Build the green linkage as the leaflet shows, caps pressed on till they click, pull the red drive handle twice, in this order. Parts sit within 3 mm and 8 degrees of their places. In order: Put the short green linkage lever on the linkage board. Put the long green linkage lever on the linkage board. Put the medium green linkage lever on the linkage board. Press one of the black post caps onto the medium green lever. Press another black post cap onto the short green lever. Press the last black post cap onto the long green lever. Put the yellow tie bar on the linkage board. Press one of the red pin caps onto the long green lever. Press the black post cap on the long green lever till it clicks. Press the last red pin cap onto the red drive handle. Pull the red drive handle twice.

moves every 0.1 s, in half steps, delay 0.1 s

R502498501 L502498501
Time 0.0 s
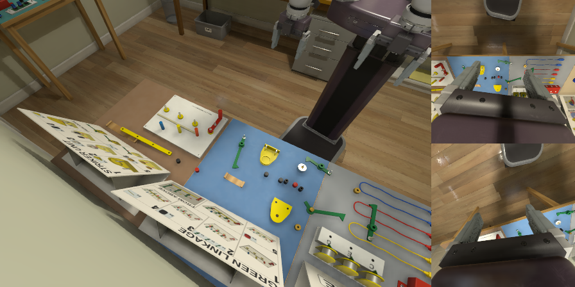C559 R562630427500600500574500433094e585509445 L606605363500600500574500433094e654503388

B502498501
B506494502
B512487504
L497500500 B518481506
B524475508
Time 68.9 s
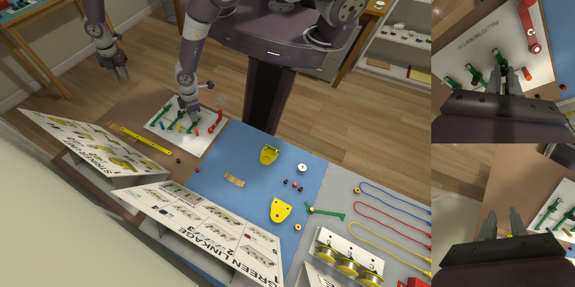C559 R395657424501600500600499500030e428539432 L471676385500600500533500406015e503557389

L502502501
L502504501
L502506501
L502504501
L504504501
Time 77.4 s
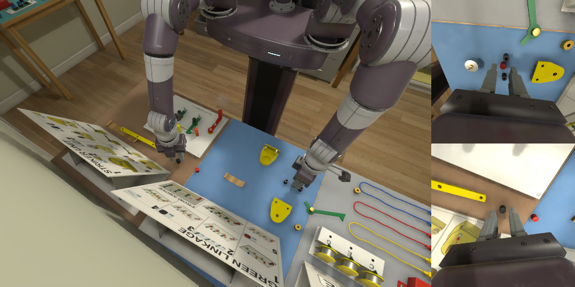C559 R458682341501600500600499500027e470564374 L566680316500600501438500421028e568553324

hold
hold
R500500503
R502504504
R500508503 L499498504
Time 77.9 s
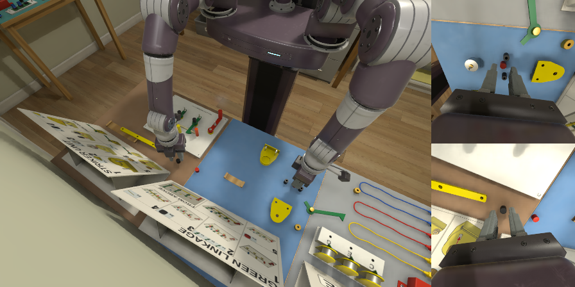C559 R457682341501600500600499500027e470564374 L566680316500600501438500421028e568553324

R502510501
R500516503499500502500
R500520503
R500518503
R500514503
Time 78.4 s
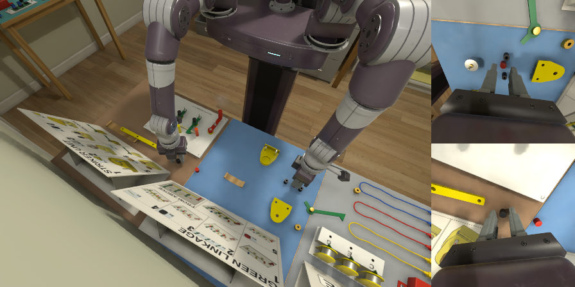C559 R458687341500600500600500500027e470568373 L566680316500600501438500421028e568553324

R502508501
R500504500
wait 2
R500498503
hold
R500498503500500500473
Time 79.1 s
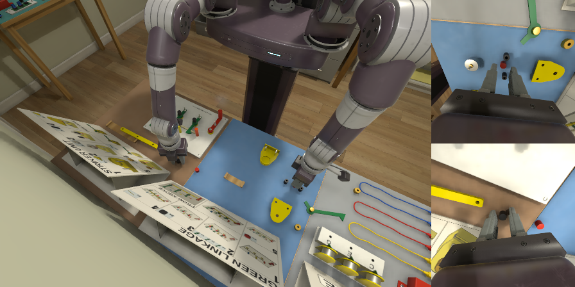C559 R458688341500600500600500500027e470570373 L566680316500600501438500421028e568553324

hold
hold
hold
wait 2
R500492503
R499482504
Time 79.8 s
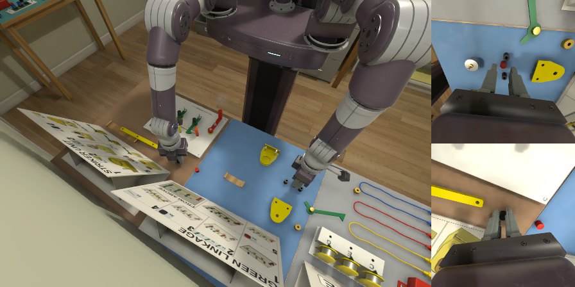C559 R458688341500600500600500500015e470569373 L566680316500600501438500421028e568553324

R498468506
R495456512
R494444526
R491438539
R485442558
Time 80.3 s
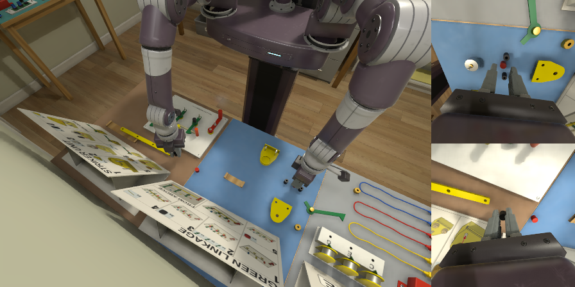C559 R456677345500600499600500500015e469559375 L566680316500600501438500421028e568553324

R480450574
R475458583
R471468588
R468480591
R467488592
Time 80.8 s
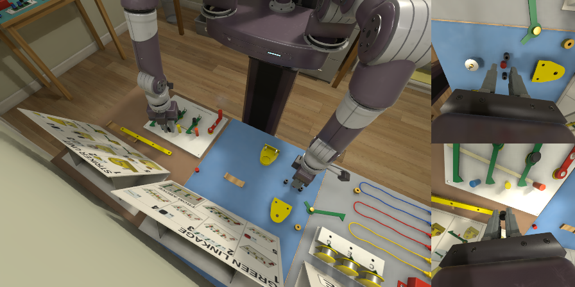C559 R450666365500600499600500500015e462543384 L566680316500600501438500421028e568553324

R472496593
R475504596
R475510596
R473516592
R475522583501500498500
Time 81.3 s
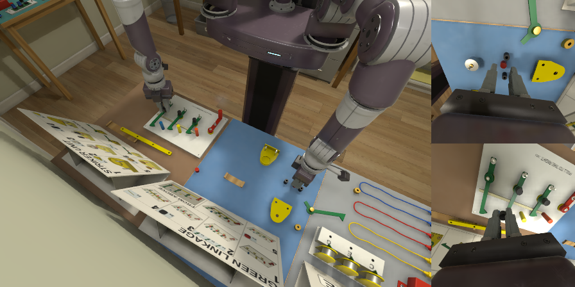C559 R442666391500600500600500500015e449539395 L566680316500600501438500421028e568553324

R478528573
R484532557
R489532538
R495526519
R499516507
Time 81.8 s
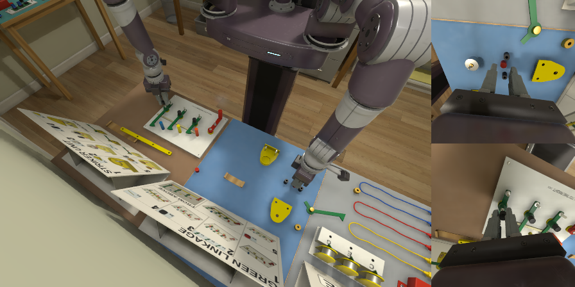C559 R438675406501600500600499500015e437547406 L566680316500600500438500421028e568553324

R500508503
hold
hold
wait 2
R501500498
hold
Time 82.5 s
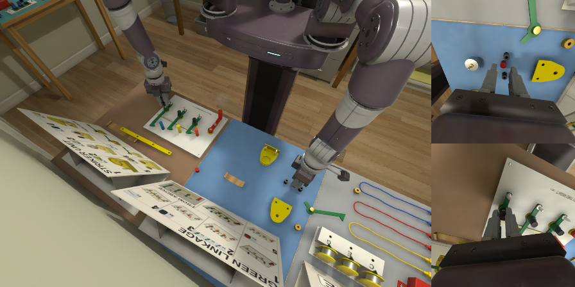C559 R437676407500600500600500500015e436549406 L566680316500600500438500421028e568553324

R500502500
R502504501
R502504501
R502504501
R502504501
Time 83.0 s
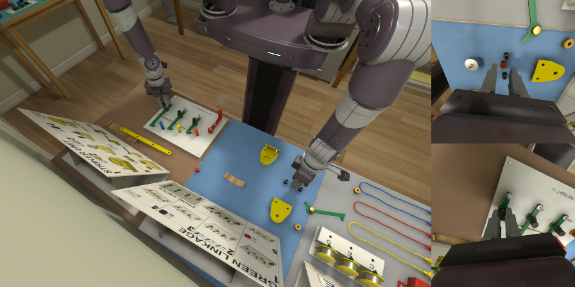C559 R437677406500600500600500500015e436550405 L566680316500600500438500421028e568553324

R500504500
R499504502
R500504503
R500504503
hold
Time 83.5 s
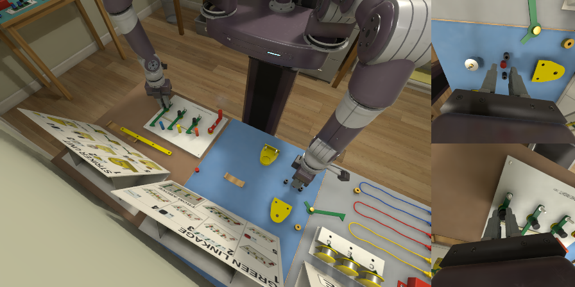C559 R437679406500600500600500500015e436552405 L566680316500600500438500421028e568553324

R502500501
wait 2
R502502501
R502506501
R502508501
R502510501
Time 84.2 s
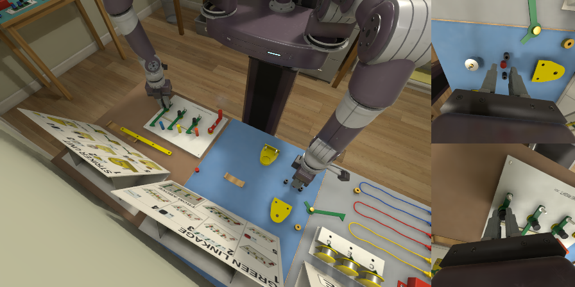C559 R437680406500600500600500500015e435553405 L566680316500600500438500421028e568553324

R502510501
R502512501
hold
hold
R500508500
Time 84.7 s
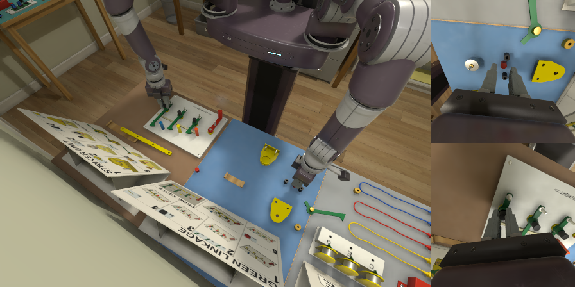C559 R437680406500600500600500500015e435553405 L566680316500600500438500421028e567553324

R500502500
R500500500
R500496500
R500494500
R500492500
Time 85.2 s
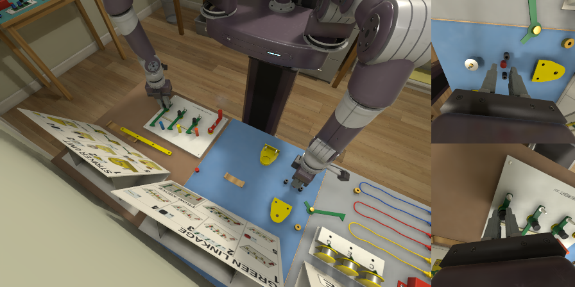C559 R437680406501600500600499500015e436553405 L566680316500600500438500421028e567553324

R500490500
hold
hold
hold
R502496501
R500494500
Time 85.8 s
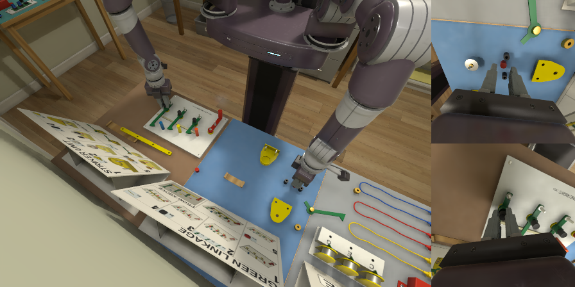C559 R437679406500600500600500500015e436551405 L566680316500600500438500421028e568553324

R500490500
R502488501
R503492503
R503494503
hold
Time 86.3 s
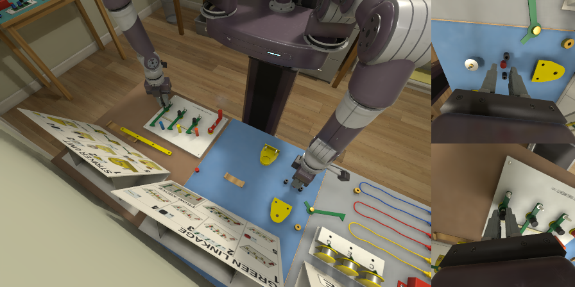C559 R437677406500600500600500500015e436550405 L566680316500600500438500421028e568553324

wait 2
R500500503
R500502503
R500502503
R500502503
R502504501
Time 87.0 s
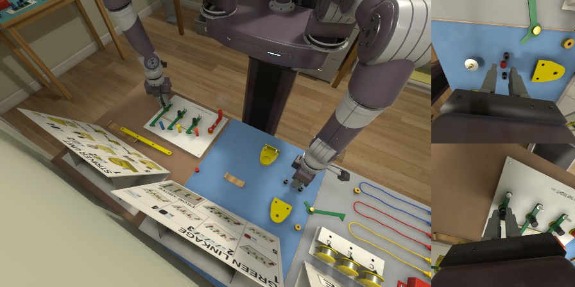C559 R437677406500600500600500500015e436550406 L566680316500600500438500421028e568553324

R502506501
R500506500
R500506500
R502504501
R502504501
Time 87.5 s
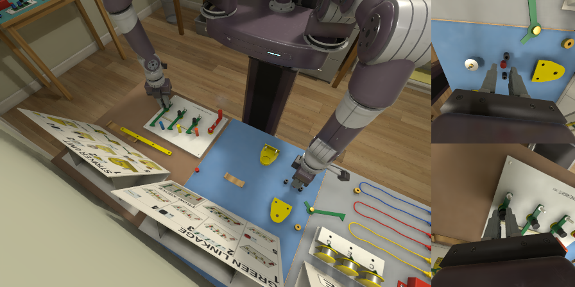C559 R437679406500600500600500500015e436552405 L566680316500600500438500421028e568553324

R500504503
R500504503
hold
hold
R502506501
R502508501
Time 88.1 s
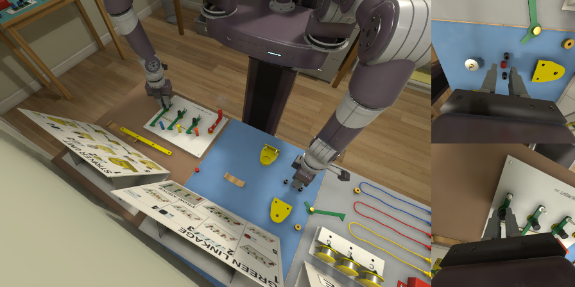C559 R437680406500600500600500500015e435553405 L566680316500600500438500421028e568553324

R499510502
R499512502
R499514502
R499516502
hold
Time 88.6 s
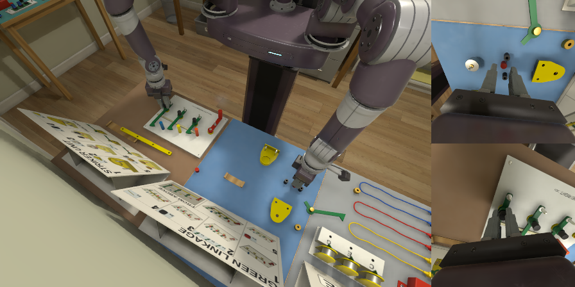C559 R437680406500600500600500500015e435553405 L566680316500600500438500421028e567553324

hold
hold
R500512503
R500508503
R500506503
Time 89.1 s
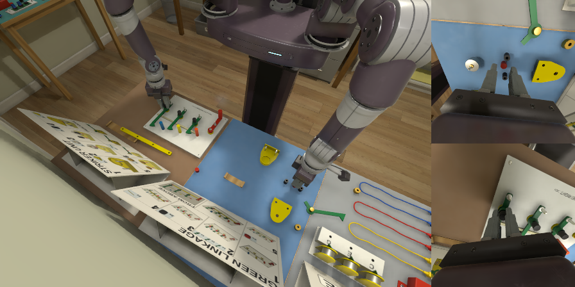C559 R437680406500600500600500500015e435553405 L566680316500600500438500421028e567553324

R500502503
R500500503
R500498503
hold
hold
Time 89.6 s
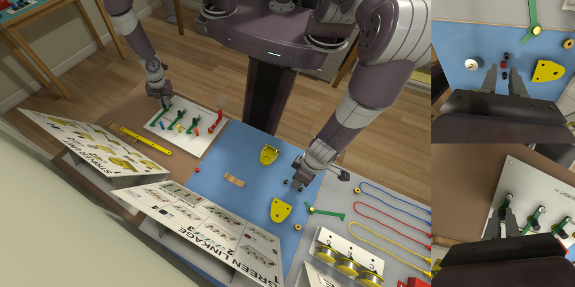C559 R437680406500600500600500500015e435553405 L566680316500600501438500421028e568553324

hold
R500496503
hold
hold
R500496503500500500515
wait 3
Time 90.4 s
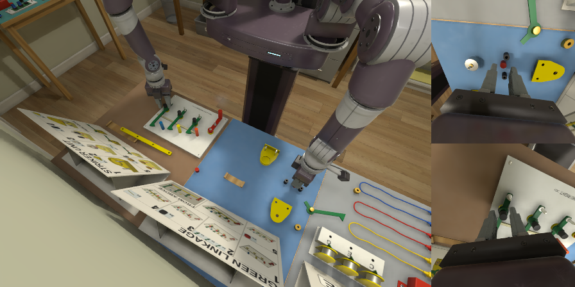C559 R437679406500600500600500500030e435552405 L566680316500600500438500421028e568553324

hold
hold
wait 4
R501492498
R501482498
R498470496
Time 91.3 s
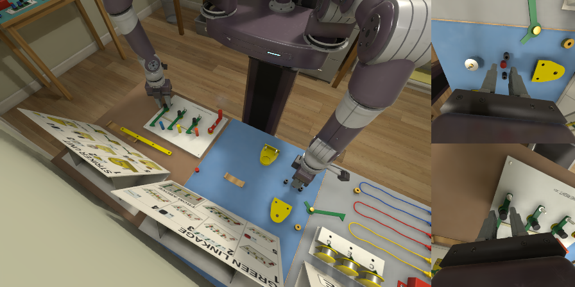C559 R437678406501600500600499500030e436551405 L566680316500600500438500421028e568553324

R495458491500498500500
R493458484500488500500
R490464478500476500500
R488472477503474500500
R491480474500478500500
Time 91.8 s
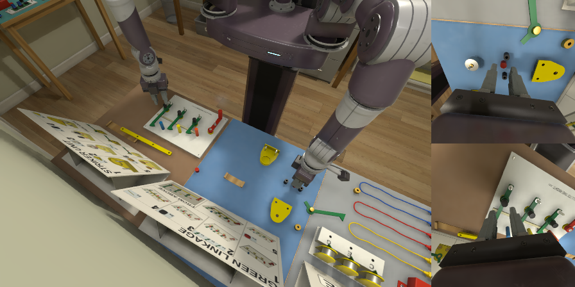C559 R435668402500600500599500512030e440541405 L566680316500600500438500421028e568553324

R493484474500480500500
R490484471503478500500
R485484462502472501500
R481486451502466501500
R480492446502464501500
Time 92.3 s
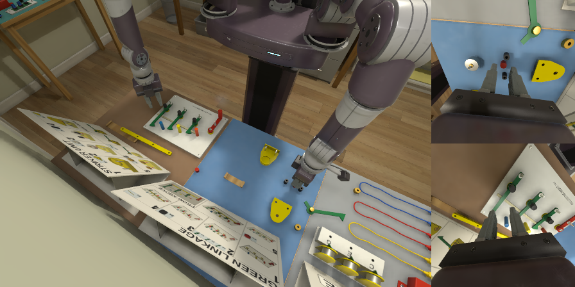C559 R432664392500600502594499535030e444539401 L566680316500600500438500421028e568553324

R479498444502464501500
R480504446502466501500
R478508448499466502500
R481516451499464502500
R482522453500464503500
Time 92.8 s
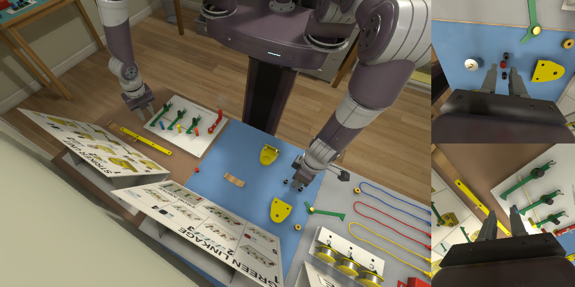C559 R426665378498600503578499562030e446543396 L566680316500600500438500421028e568553324

R483526457500466503500
R487532463499466502500
R489534470499468502500
R491536480500474503500
R495536488499484502500
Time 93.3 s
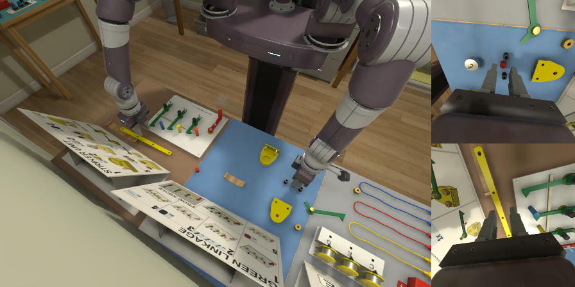C559 R422673366496600503553499585030e447555390 L566680316500600500438500421028e568553324

R498532493499492502500
R500522497
R500512500
hold
hold
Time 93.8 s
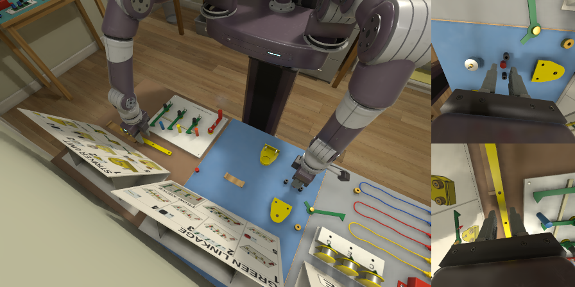C559 R421681364495600503546499589030e447563388 L566680316500600500438500421028e568553324

hold
hold
R500502503
R500504503
R500508503
R500512503
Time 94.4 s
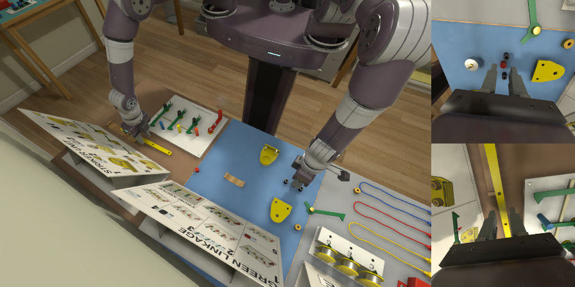C559 R421682364495600503546500589030e446563388 L566680316500600501438500421028e568553324

R499518504498502499500
R499522504
R499518504
R500514503
R500508503
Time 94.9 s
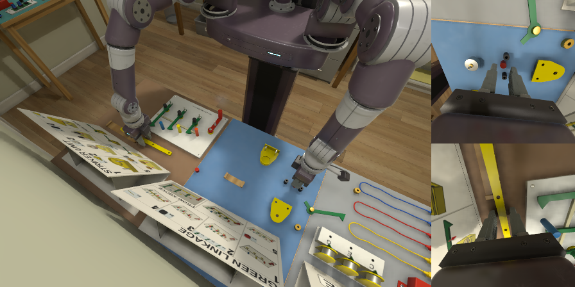C559 R421687365496600503547500588030e445568389 L566680316500600500438500421028e568553324

R500504500
hold
hold
hold
R500498503500500500470
hold
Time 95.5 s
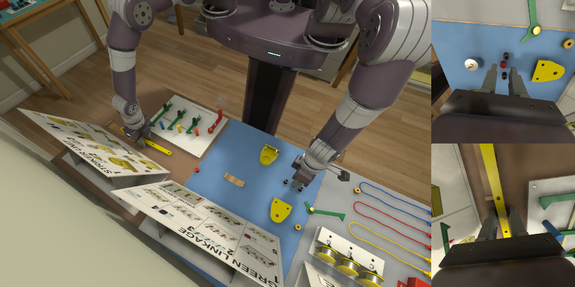C559 R420688365496600502547500588030e445570388 L566680316500600501438500421028e568553324

hold
hold
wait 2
R502490501
R503480503
R506468505
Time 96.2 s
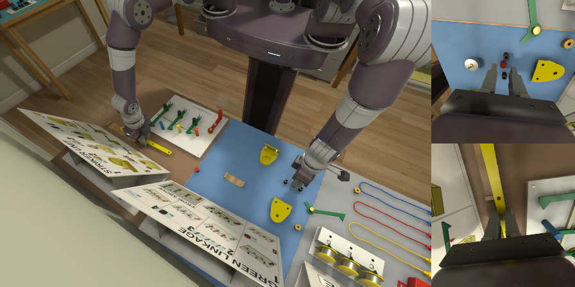C559 R421687365496600502547500588015e445569388 L566680316500600501438500421028e568553324

R509456508
R517442514
R530436523500502497500
R549440535
R564450545500502497500
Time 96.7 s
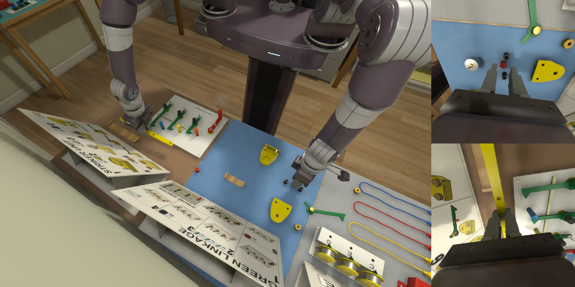C559 R426673368496600501548501588015e447555390 L566680316500600501438500421028e568553324

R573464553500504497500
R575476557501504496500
R570488553501502496500
R561496546500502497500
R558502543500502497500
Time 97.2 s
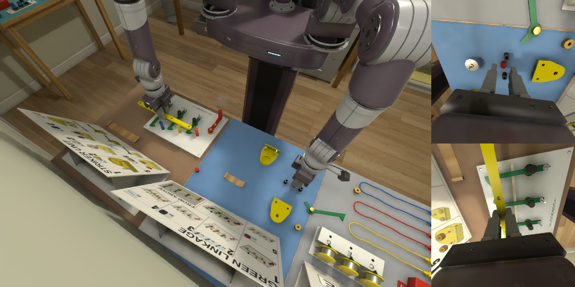C559 R446666383498600501550500586015e455540392 L566680316500600501438500421028e568553324

R561510546500502497500
R564516548
R564522548500502497500
R562528547
R552532538
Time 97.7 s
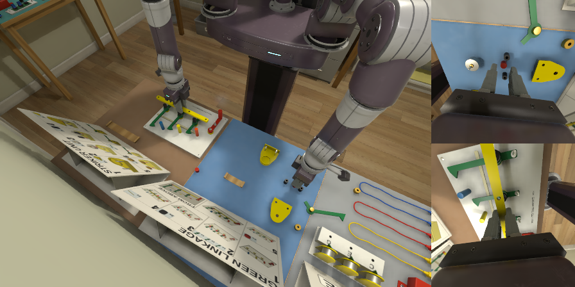C559 R462671394500600500552500586015e467544401 L566680316500600501438500421028e568553324

R535532529
R520528519
R509520510498500499500
R505510504
hold
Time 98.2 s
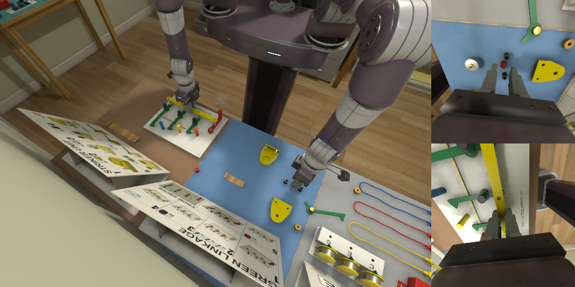C559 R468678398501600500552500586015e471551404 L566680316500600501438500421028e567553324

R500498503
hold
hold
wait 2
R500500503
R501502506500502500500
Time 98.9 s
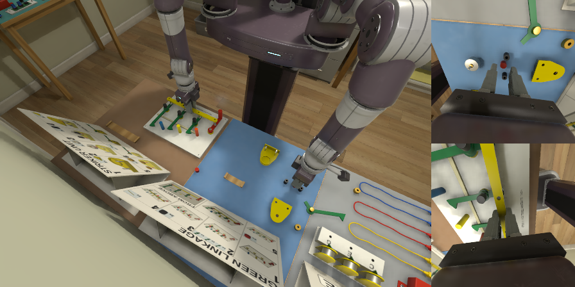C559 R468678398501600500552500586015e471551404 L566680316500600501438500421028e567553324

R501504506
R502504504
hold
hold
R499500502
hold
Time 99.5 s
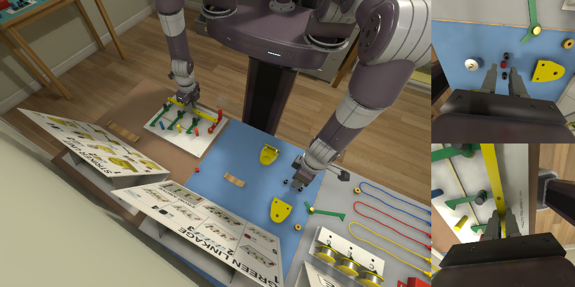C559 R468679398501600500552500585015e471552404 L566680316500600500438500421028e567553324

R500500500
R500502500
R500504503
R500504503
R500504503
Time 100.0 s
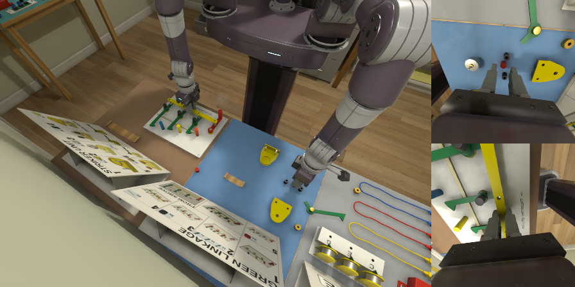C559 R468680398501600500552500585015e471553404 L566680316500600501438500421028e567553324

R500506503
R500508503
R502510501
R502508501
R500508503
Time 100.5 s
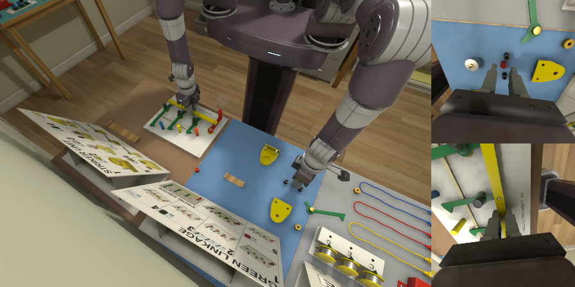C559 R468682398501600500553500585015e471555404 L566680316500600500438500421028e567553324

R500508503
R499506502
hold
hold
hold
